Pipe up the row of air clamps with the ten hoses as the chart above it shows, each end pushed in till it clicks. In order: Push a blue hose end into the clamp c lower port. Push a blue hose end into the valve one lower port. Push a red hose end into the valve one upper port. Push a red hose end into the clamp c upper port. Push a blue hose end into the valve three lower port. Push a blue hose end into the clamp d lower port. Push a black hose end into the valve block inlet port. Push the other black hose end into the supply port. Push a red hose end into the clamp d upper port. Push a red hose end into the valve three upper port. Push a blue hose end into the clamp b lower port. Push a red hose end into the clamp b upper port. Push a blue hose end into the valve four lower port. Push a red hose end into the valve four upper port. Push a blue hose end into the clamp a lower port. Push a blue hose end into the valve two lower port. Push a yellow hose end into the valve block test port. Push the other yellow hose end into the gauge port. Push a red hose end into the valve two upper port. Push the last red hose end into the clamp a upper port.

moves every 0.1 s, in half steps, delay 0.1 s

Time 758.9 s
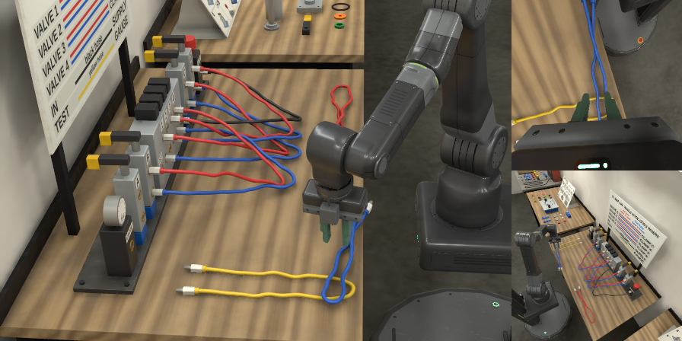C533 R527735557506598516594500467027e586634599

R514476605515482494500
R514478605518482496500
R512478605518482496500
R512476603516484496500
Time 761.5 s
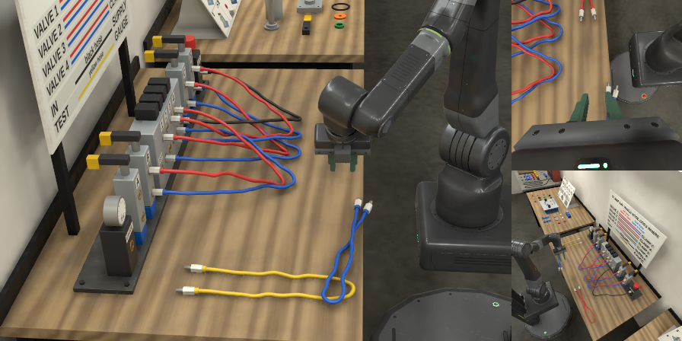C533 R536729602506590543599500486030e598628618

R533534506510512499500
R523524505506508499506
R515516504504506499500
R508508503
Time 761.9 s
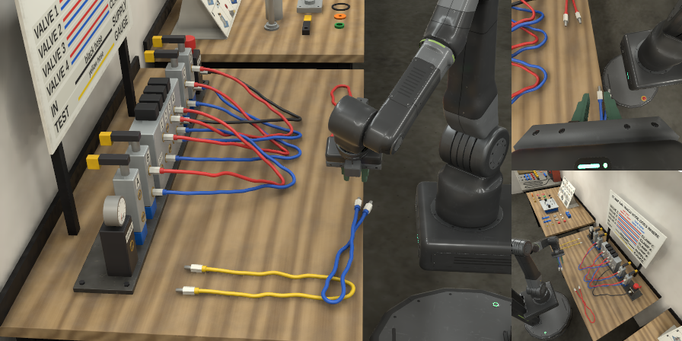C533 R542736603510587548598500479026e596628615

hold
R502500502
hold
hold
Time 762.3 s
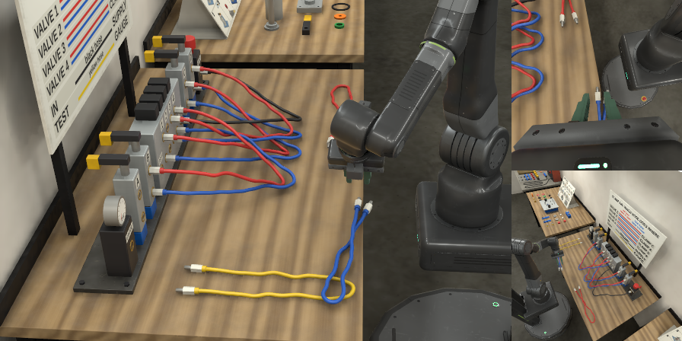C533 R543736603511587548598500478026e596628615

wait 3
R501508510500500500506
R501520520
R500534526500502500500
R498544527
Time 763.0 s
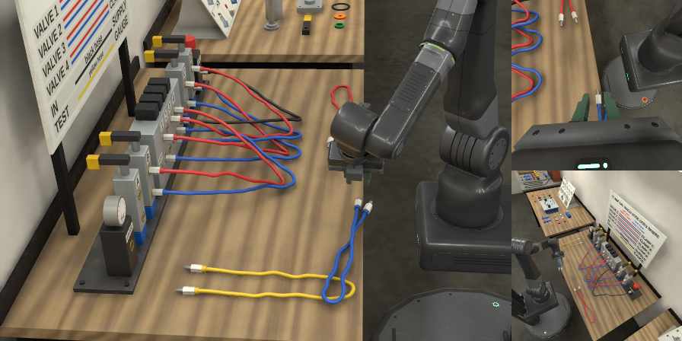C533 R543741607511587548598500478032e595629614

R498544518
R499538508
R500532500
R500528498
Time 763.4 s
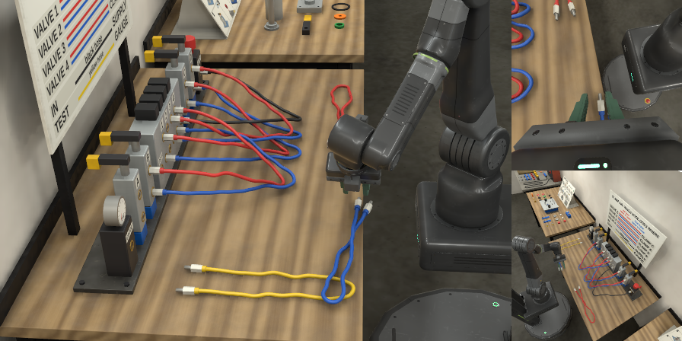C533 R542748609511587548597500477032e591630611

R498522500500504500500
R495516505500508500500
R493510505500512500500
R492504503500516500500
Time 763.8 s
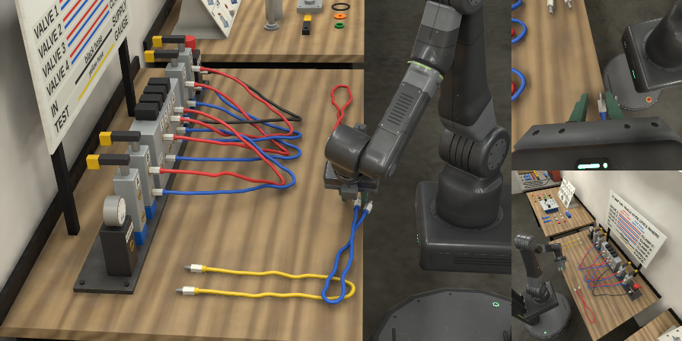C533 R541753609514587548596500472032e585632607

R490500497500516500500
R487498490498514500500
R487500482500510500500
R489500475
